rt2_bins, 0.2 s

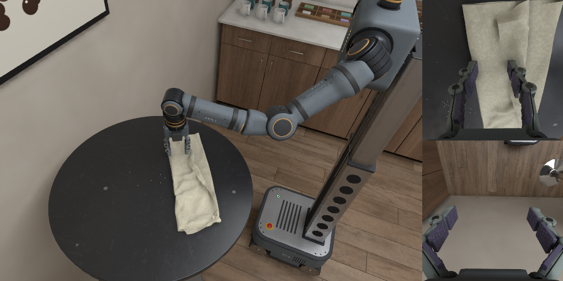R 402 -337 1417, 0 0 -100, 0 100 0, 106. L 560 459 1101, 0 -6 -100, -85 -52 3, 49. Camera 223 1088 1908, 22 -65 -73, -93 -38 5

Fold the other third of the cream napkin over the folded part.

0 128 128 128 128 128 128 0 125 126 127 129 127 128 126
